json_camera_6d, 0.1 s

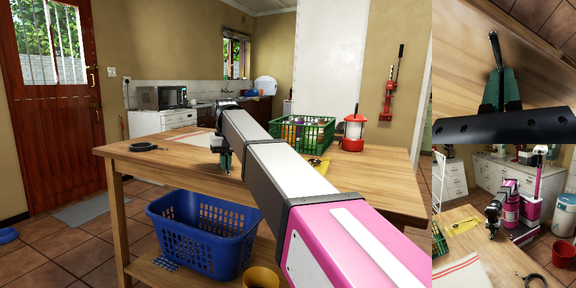R 32 71 876, 1 97 23, -99 5 -16, 6. Camera 1186, -1 -97 -23
{"arm": {"position": [0.032, 0.071, 0.876], "rotation": [0.163, 0.228, -0.960, -0.987, 0.049, -0.156], "gripper": 0.006}}

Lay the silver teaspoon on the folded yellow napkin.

{"arm": {"position": [0.034, 0.045, 0.869], "rotation": [0.154, 0.226, -0.962, -0.988, 0.039, -0.149], "gripper": 0.000}}
